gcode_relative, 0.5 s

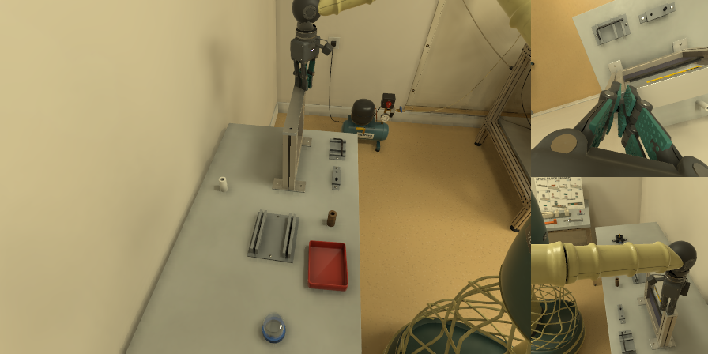R 786 -444 259, 0 0 -100, 41 91 0, 8. Base. Camera 530 510 799, 28 -65 -71, -93 -36 -3

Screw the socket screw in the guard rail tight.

G91 G1 X11.5 Y7.7 Z-1.1 A0.2 B0.0 C-57.4 S0.0
